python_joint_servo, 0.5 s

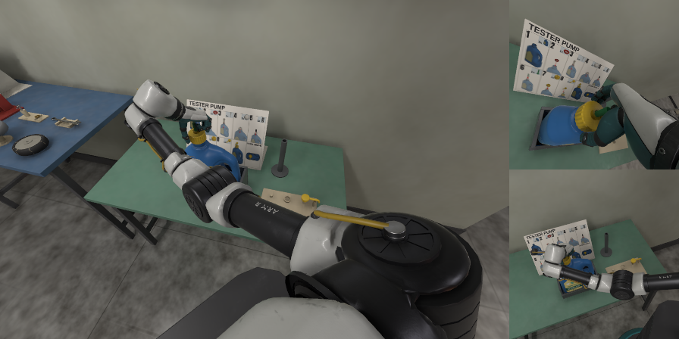R joints 58 -11 46 -43 -97 76, 643 -220 331, 0 0 -100, 27 -96 0, 69, tips 15 4 124, 23 89 126, 7 89 126, -10 39 64, -21 39 59. Torso joints 405. Base. Head -36 49. Camera 61 -48 804, 52 -39 -76, -59 -81 1
arm.servo_j([1.011, -0.197, 0.806, -0.759, -1.687, 1.321])
arm.gripper.move(0.069)
arm.move_thumb(0.015, 0.004, 0.124)
arm.move_index(0.023, 0.089, 0.126)
arm.move_middle(0.007, 0.089, 0.126)
arm.move_ring(-0.010, 0.039, 0.064)
arm.move_little(-0.021, 0.039, 0.059)
torso.move(0.405)
base.move(0.000, 0.000, 0.000)
head.move(-0.634, 0.855)

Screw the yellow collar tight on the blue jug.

arm.servo_j([0.801, -0.100, 1.312, -0.301, -1.494, 0.315])
arm.move_index(0.023, 0.090, 0.125)
arm.move_middle(0.007, 0.090, 0.126)
arm.move_ring(-0.010, 0.040, 0.066)
